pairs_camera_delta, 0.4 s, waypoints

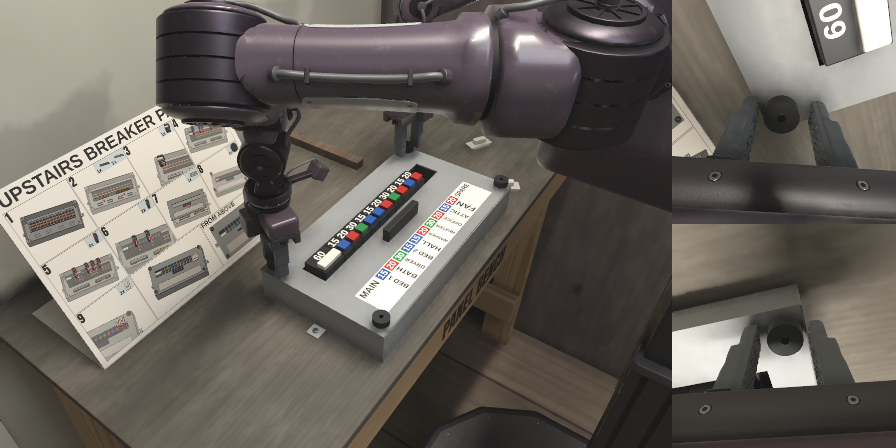R 147 -161 1215, 2 76 65, 70 -47 54, 38. L -98 59 963, 1 76 65, 47 57 -68, 40. Base. Camera 1572, -1 -76 -65

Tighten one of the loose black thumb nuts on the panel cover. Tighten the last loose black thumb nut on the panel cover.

R: position x=+1 y=-5 z=-4 rotation rx=+0.0 ry=+0.1 rz=+0.1 | L: position x=+0 y=+1 z=+0 rotation rx=+0.2 ry=-9.1 rz=-7.9 grip=-2 | base forward=+0 left=+0 turn_left=+0.0
